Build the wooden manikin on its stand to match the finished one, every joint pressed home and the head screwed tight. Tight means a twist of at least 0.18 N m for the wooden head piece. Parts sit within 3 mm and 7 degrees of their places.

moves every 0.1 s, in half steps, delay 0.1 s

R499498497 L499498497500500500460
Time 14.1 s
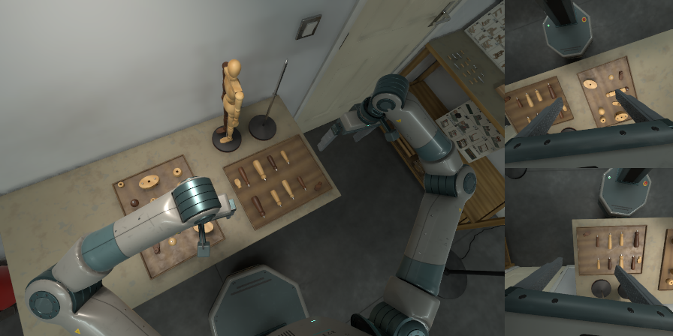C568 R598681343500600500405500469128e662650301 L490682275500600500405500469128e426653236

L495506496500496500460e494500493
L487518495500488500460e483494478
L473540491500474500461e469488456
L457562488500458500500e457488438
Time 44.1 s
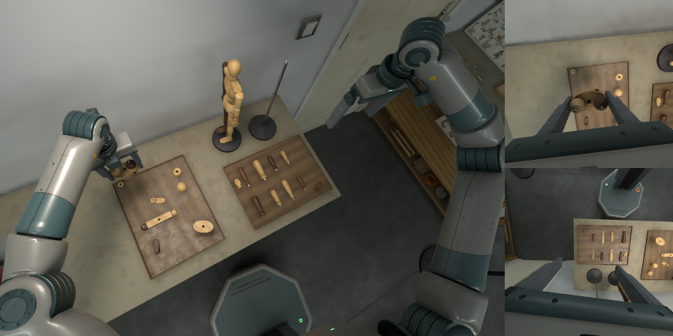C568 R588647346500600500407500462128e655617309 L425700314500600499585500553079e423635229

B506481565
B507479571
B507478574
B507477576
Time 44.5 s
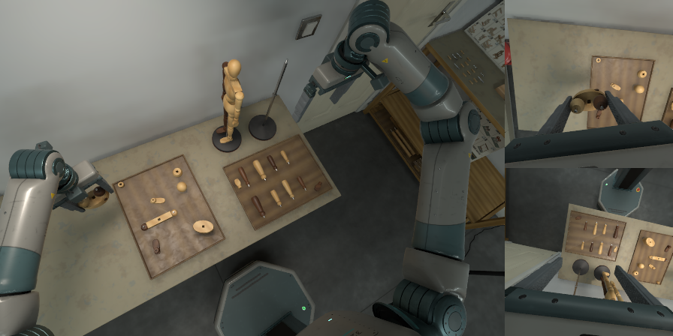C568 R561647352500600500416500445128e634617328 L407700289500600499573500568079e421635205

B508478575
B507479573
L501498498 B506480568
B506482562
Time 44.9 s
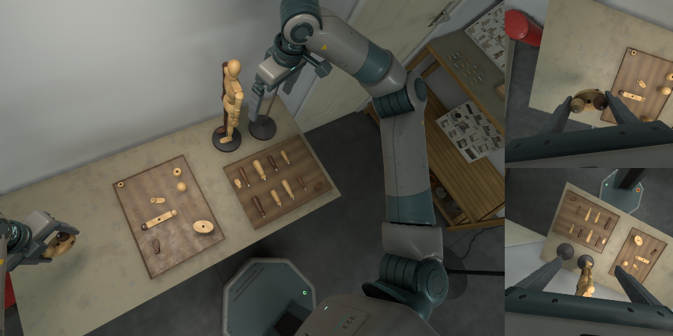C568 R528647352500600500431500428128e605617345 L392700256500600500556500583079e425635177

B505484553
B504487543
B503491531
B502495519
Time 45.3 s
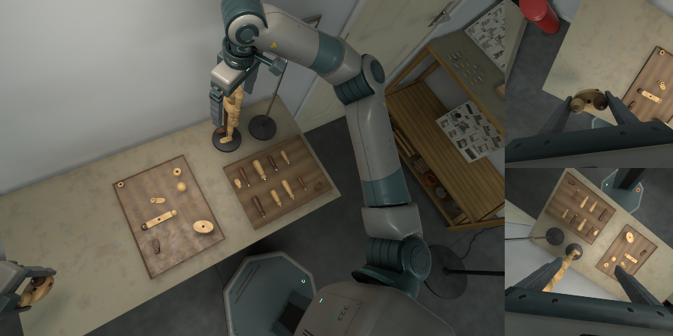C568 R505647347500600500444500417128e581617353 L387701230501600500541500591079e432635158

hold
hold
hold
hold
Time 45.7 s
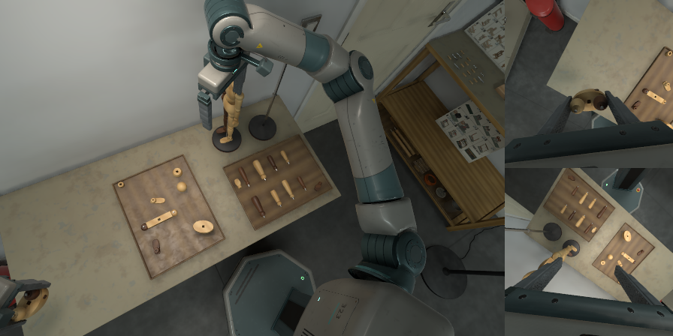C568 R500647346500600500446500416128e576617354 L386701225501600500538500592079e433635154

hold
R501512492496506505460e507504503 L518498510504502495500
R501528483489514511460e524516510 L536498524510504487500
R502554470478524521460 L566496543519510476500
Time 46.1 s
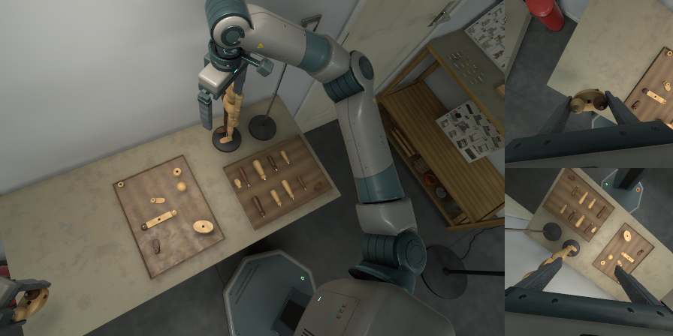C568 R500648345499600499446499416119e577617355 L386701225501600500539500592079e433635154

R501576461470534531477 L594494564528514464500
R502596455461542536500 L613492581536516457500
R501604452454546537500 L623488589539518454500
R501606452448548536500 L627488591543518451500
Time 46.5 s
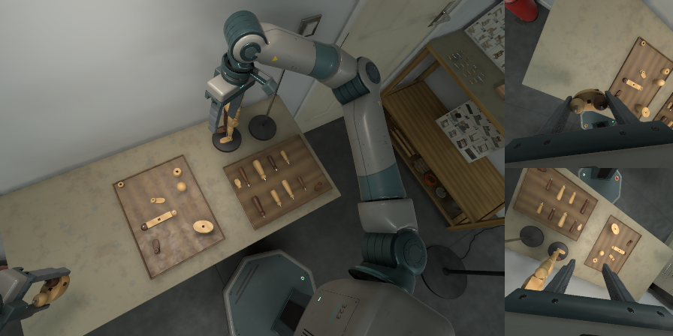C568 R500659340484598486434479428066e589626359 L399700235518597513543480588079e433639154

R502602455445548533500e622590509 L627488589545518452500
R503596458441546531500 L627486591546516452500
R504590460438544528500 L626484593548514453500
R505582463437542525500 L626480593550514454500
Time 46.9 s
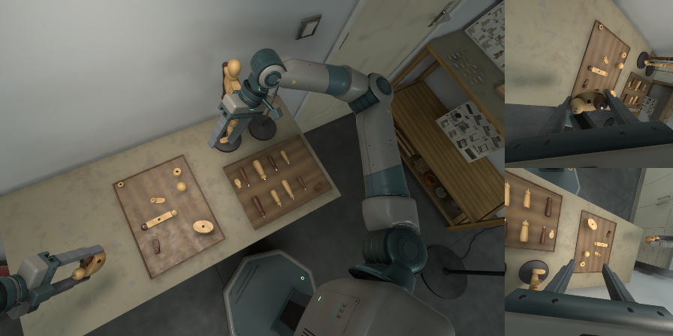C568 R500677333460585466425448459066e609642362 L420699251545583533542448574079e433649155

R506574466434540522500 L626480593550512454500
R505564467432536521500 L627480591552512455500
R504556469429534520500 L625480590552510455500
R504546471428530517500 L622480587554508455500
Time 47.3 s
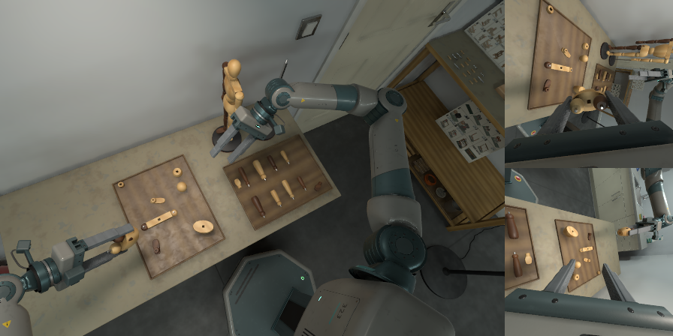C568 R500691326441562449428431500066e626652359 L441696267567557548530420552079e435664159

R505534474427528514500 L620478586554506455500
R504524476427524513500 L616478584553504457500e549614549
R504516476425520512500 L615478582553502457500
R504506476424514511500 L613476581555500458500
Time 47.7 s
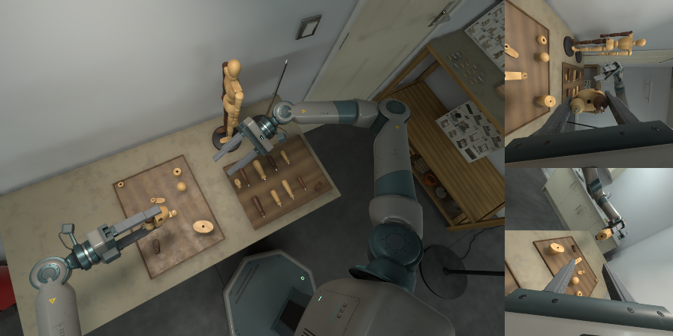C568 R501697322427533439437434541066e634660356 L461693283579522557510403524079e441682166

R503500477422510510500e495570485 L612476578553498457500
R500490478422504510500 L605476575552496459500
R497484477422500510500 L595478569547496461500
R495478476424496511500 L577482554539496469500
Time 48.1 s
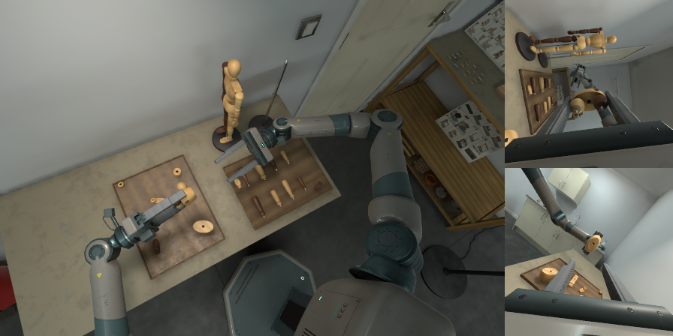C568 R502698318423501437443457570066e635671354 L479689297580485558487401493079e453702177

R491474475426492510500 L556484537527496477500
R481470472440490509500 L533490519516496487500
R471470466454492506500
R468472467472494503500
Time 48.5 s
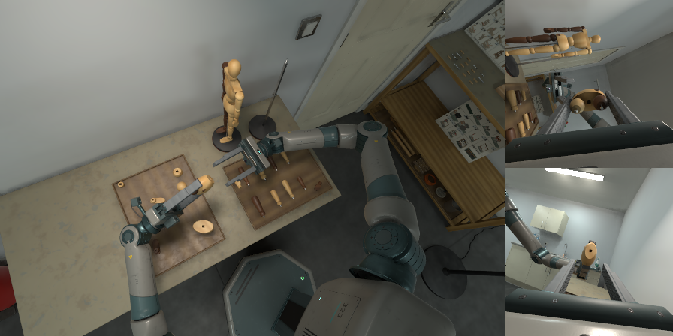C568 R500695314425471440441486580066e630685351 L490687306575463555473407474079e466714187

R471478470486498503500e467524497
R482486481
L503496499
R498496495500500500500
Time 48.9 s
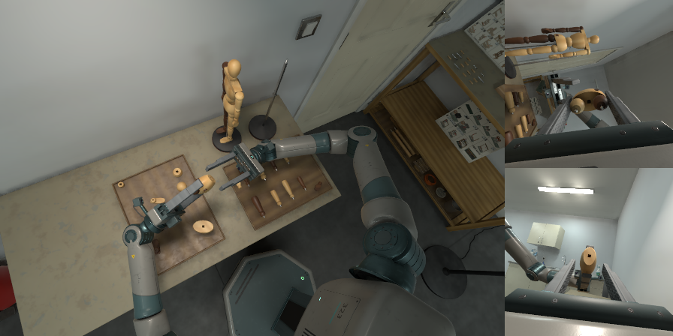C568 R495691310427462443439495579066e625690349 L490687306574462555472408473079e467714187

hold
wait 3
R502498496 L501498494
R501496494
hold
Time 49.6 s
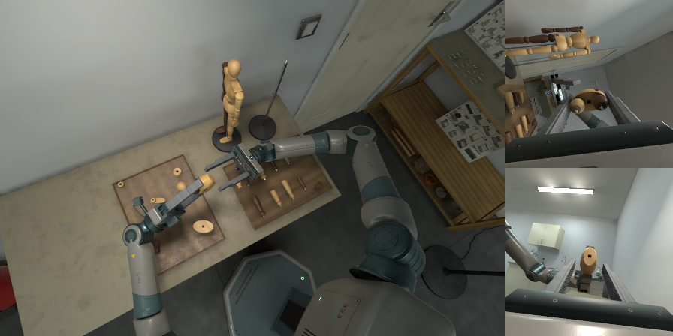C568 R495691309427462443439496579066e625690349 L490687306574462555472408473079e467714187

hold
L500496496
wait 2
R497494492
R488492486
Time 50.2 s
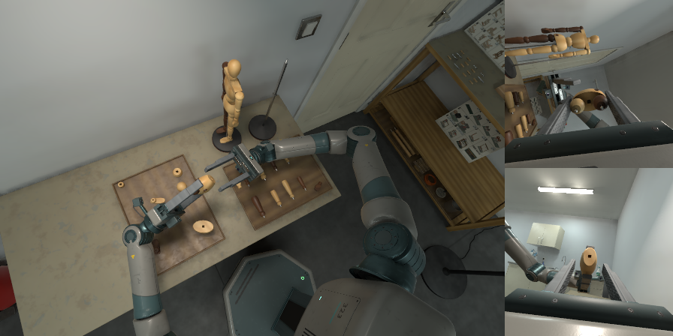C568 R495691309427462443439496579066e625690349 L490687306574462555472408473079e466714187

R479486478
R471482470
R468480469
R469480470 L502498496
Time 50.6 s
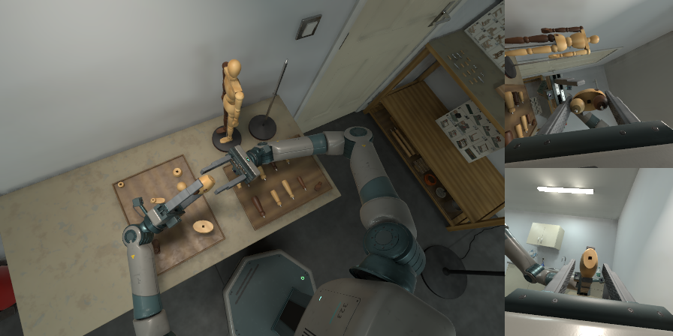C568 R491689306428462443439496579066e623691349 L490687305574462555472408473079e466714187

R474484478
R483488484
hold
hold
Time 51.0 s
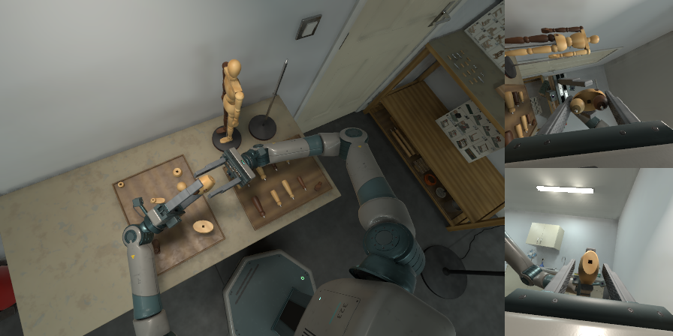C568 R487687303428462443439496579066e619693349 L490687305574462555472408473079e467714187

hold
R502498496500500500460
R502498496500500500460
R500498496500498500460
